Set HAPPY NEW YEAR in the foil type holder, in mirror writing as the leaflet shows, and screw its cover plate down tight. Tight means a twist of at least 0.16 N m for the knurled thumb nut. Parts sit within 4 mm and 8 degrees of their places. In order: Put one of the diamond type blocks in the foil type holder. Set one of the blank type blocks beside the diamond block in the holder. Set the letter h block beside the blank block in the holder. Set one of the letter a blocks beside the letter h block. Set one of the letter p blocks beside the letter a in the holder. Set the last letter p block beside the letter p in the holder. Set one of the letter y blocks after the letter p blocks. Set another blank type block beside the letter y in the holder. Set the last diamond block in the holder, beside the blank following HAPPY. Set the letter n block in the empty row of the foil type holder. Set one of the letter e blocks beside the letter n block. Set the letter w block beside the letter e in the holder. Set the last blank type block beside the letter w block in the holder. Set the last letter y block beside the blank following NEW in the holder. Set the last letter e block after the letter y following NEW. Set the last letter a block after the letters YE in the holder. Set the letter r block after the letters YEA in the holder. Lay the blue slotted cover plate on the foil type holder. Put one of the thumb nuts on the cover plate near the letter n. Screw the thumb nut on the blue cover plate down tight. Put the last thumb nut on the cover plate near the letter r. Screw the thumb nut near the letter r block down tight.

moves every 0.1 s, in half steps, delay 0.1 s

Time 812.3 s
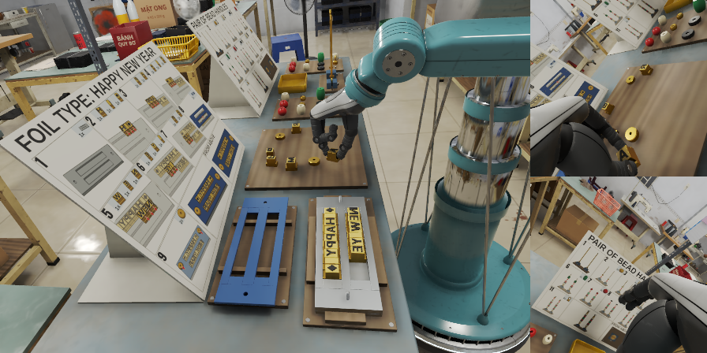C535 R521517487500600500407500537096t515488623i521606624m504606625e588517508 L525585384500600500584500445005t515467624i516438625m507456566e613531351

L503498472500494500500e508494486
L502500474500494500500e508494489
L502500474500494500500e507494490
L502500474500494500500e507494490
L501498476500494500500
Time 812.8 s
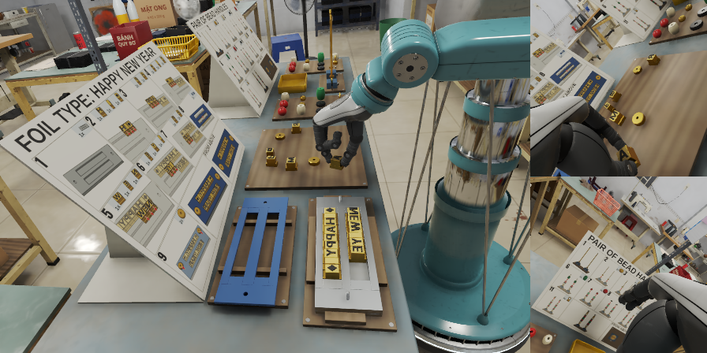C535 R521517487500600500407500537096t515488623i521606624m504606625e588517508 L526585378500600501586500449005t515467624i516438625m507456566e614530348

L502500481
L501500486498498499500
L501500488497498500500
L500498493499498502500
hold
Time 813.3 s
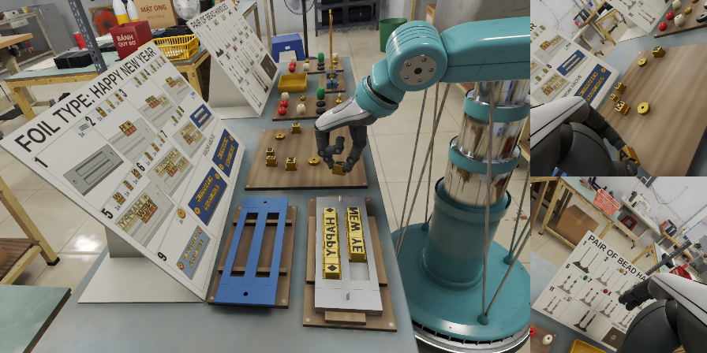C535 R521517487500600500407500537096t515488623i521606624m504606625e588517508 L526585373500600500588500452005t515467624i516438625m507456566e616529347

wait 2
L501500498
L501500496500498500500t502494499m500499499
L500500490
L499502484500496500500
L498502479500496500500
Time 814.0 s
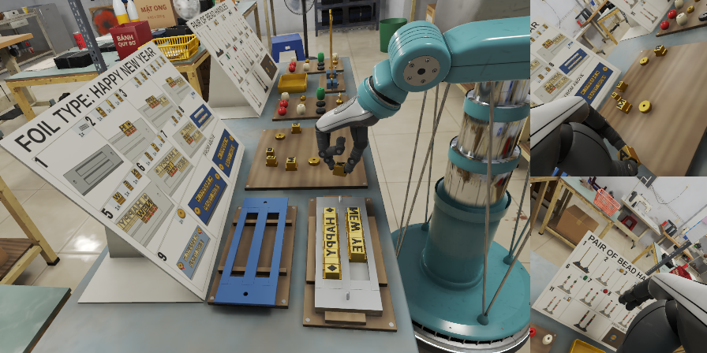C535 R521517487500600500407500537096t515488623i521606624m504606625e588517508 L526585372500600500588500453006t516467625i516438625m507455565e616528347

L501500476500494500500
L501500476500494500500
L501500476500494500500
L499500474500494500500e501492486
L501500476500494500500
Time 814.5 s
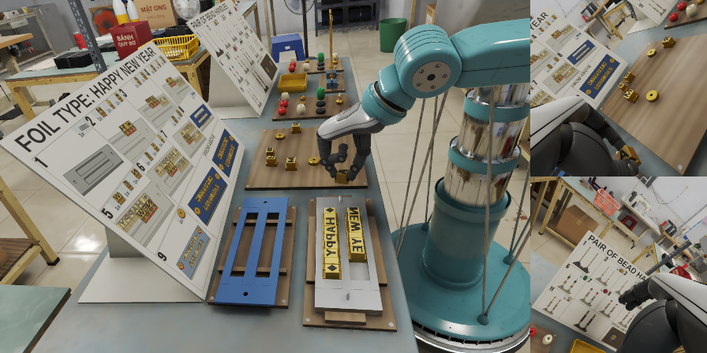C535 R521517487500600500407500537096t515488623i521606624m504606625e588517508 L526585366500600500591500458006t516467625i516438625m507455565e617527344

L502500477
L504500475500494500500
L502498474500494500500
L501498476500494500500
L499498474500494500500
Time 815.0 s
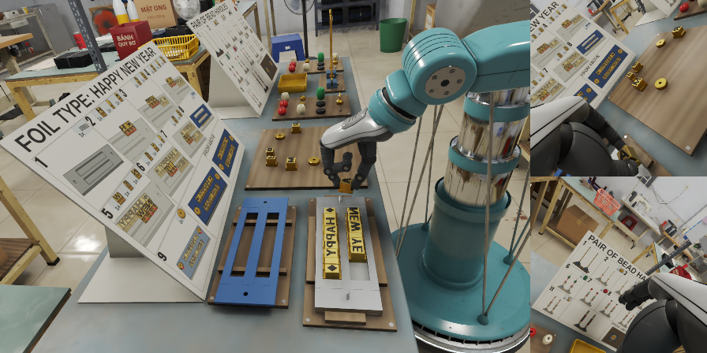C535 R521517487500600500407500537096t515488623i521606624m504606625e588517508 L526585359500600500593500462006t516467625i516438625m507455565e618525342

L499500474500494500500
L499500472500494500500t499494498
L499500472500494500500
L499502474
L499502474500496500500e498494486
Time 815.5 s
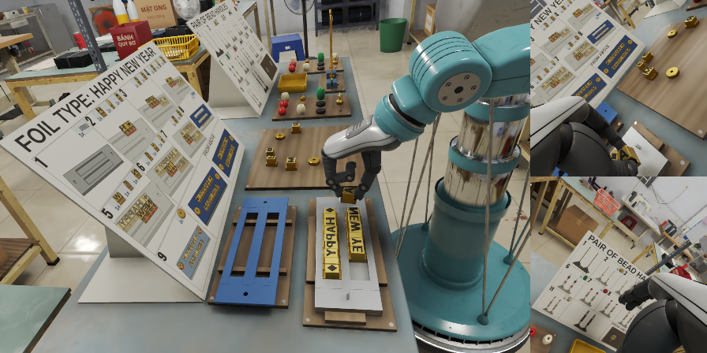C535 R521517487500600500407500537096t515488623i521606624m504606625e588517508 L526585352500600500595501468006t515467624i516438625m507455565e619524340

L499500474498494499500e500494487
L499498474500494500500
L498498473500494500500
L498498473500494500500
L498498473500494500500
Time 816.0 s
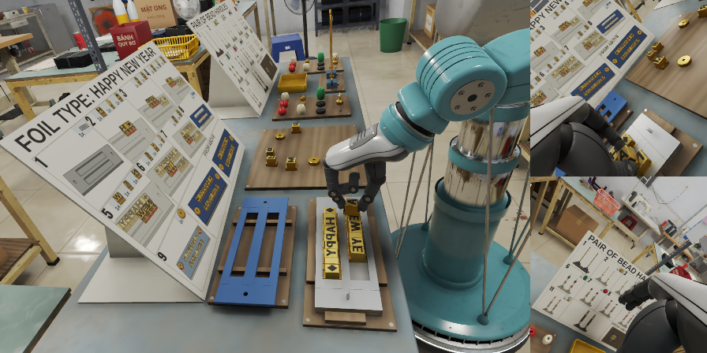C535 R521517487500600500407500537096t515488623i521606624m504606625e588517508 L526585346500600500596500472006t515467624i516438625m507455565e618523338

L498500473500494500500
L498500473500494500500
L496500475500494500500e496504505
L497500478500494500500e496508512
L498502479500494500500e496510512
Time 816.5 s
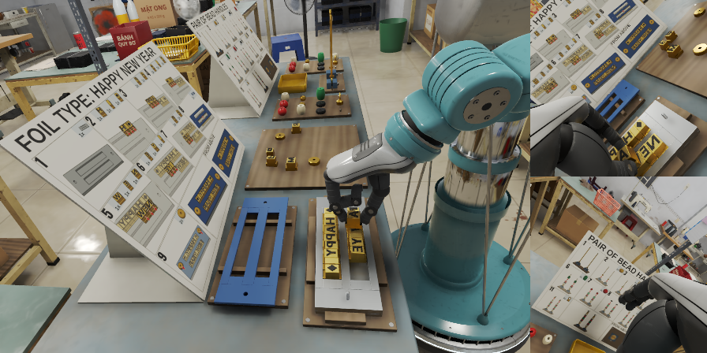C535 R521517487500600500407500537096t515488623i521606624m504606625e588517508 L525585338500600501597500477006t515467624i516438625m507455565e618524338

L498502476
L498500476497496500500
L496500475499494502500
L498500476500492500500
L496500475500494500500
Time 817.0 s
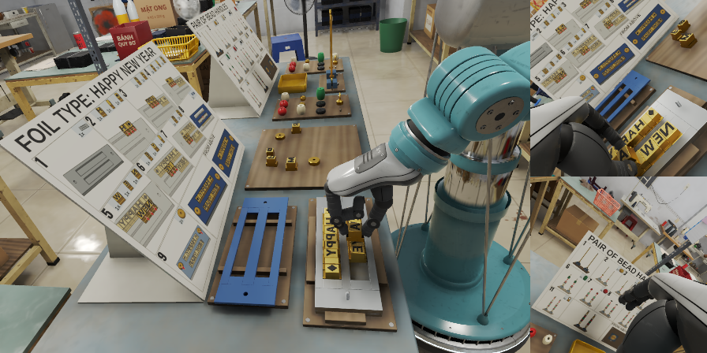C535 R521517487500600500407500537096t515488623i521606624m504606625e588517508 L524585332499600500598501482006t515467624i516438625m507455565e617524338

L498498473500494500500
L498500473500494500500
L496502475
L497504480500496500500
L499506484
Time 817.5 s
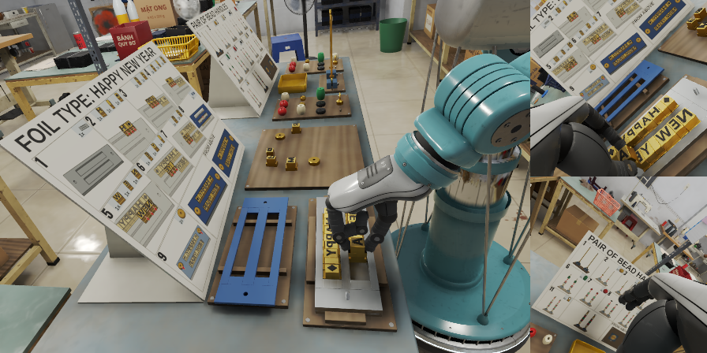C535 R521517487500600500407500537096t515488623i521606624m504606625e588517508 L524585325500600500599500487006t515467624i516438625m507455565e615524336

L502508491t501494499
L500508497
L502506501
L502504501
L502504501
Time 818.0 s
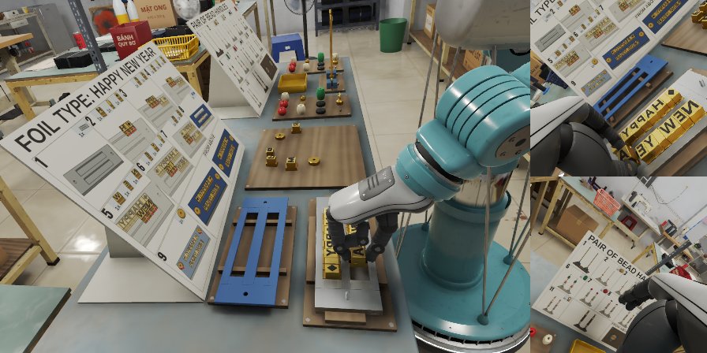C535 R521517487500600500407500537096t515488623i521606624m504606625e588517508 L524587323500600500599500488006t515467625i516438625m507455565e615524336

L499502502
hold
hold
L500500500
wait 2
L500502500499500502500
L502502501
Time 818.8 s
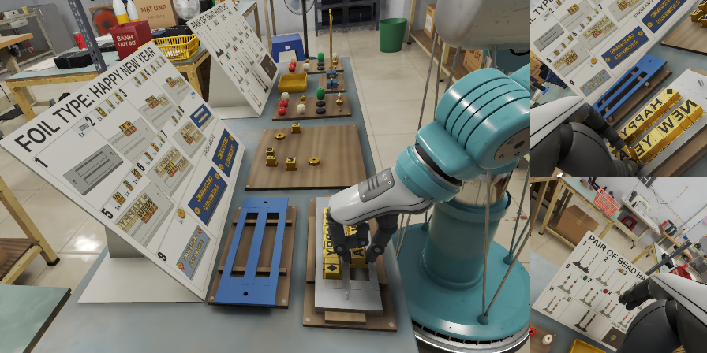C535 R521517487500600500407500537096t515488623i521606624m504606625e588517508 L524587324500600500599500488006t516467625i516438625m507455565e615524336

L503504502496500505500
L503504502495500506500
L503504502
L500502503
hold
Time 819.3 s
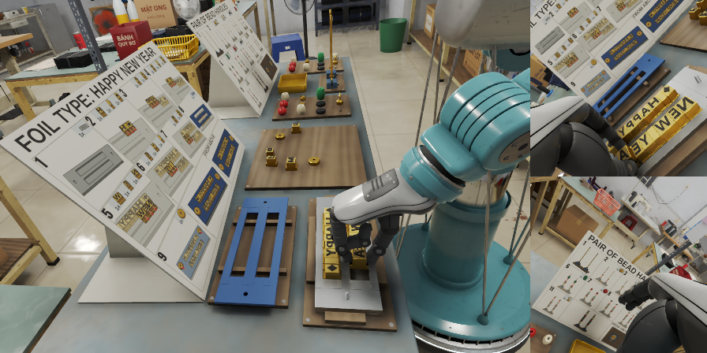C535 R521517487500600500407500537096t515488623i521606624m504606625e588517508 L524588324496600498599504488006t516467625i516438625m507455565e616525338

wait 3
L500500500
L500502500
L502502501
L502502501
L502502501
L502504501
